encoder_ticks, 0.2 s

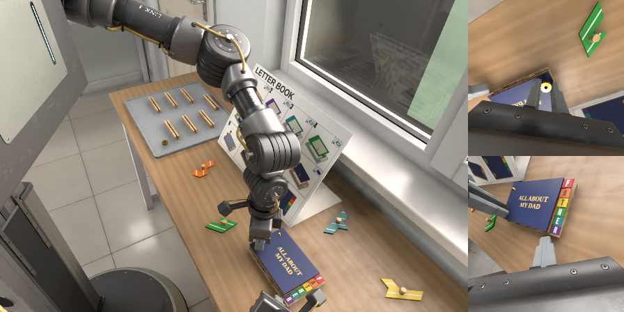R joints 55 30 -91 66 -34 17 -115, 542 -133 22, 6 69 -72, 83 -43 -35, 0. L joints 71 -5 -110 61 -65 -8 149, 510 6 46, 0 0 -100, 13 99 0, 19. Torso joints 836. Base. Camera 454 -448 730, -1 75 -67, 100 1 0
2669,2391,1007,2799,1662,2242,742,0,2859,1992,799,2739,1306,1959,3749,19,836,0,0,2048

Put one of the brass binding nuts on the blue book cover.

2670,2391,1007,2797,1662,2243,741,0,2881,1981,742,2747,1343,2001,3512,9,836,0,0,2048
